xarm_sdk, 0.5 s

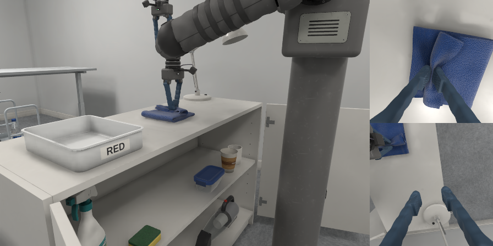R 654 -268 1097, 0 0 -100, 97 -24 0, 40. L 522 -93 820, 0 0 -100, 26 97 0, 4. Camera 84 878 1035, 36 -90 -26, -93 -37 0
right.set_servo_cartesian([654.4, -268.5, 1096.7, -179.9, -0.1, 76.1])
right.set_gripper_position(276)
left.set_servo_cartesian([521.8, -92.7, 819.8, 179.9, 0.0, 164.8])
left.set_gripper_position(29)

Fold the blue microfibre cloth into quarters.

left.set_servo_cartesian([512.9, -128.8, 865.4, 180.1, 0.0, 164.8])
left.set_gripper_position(343)
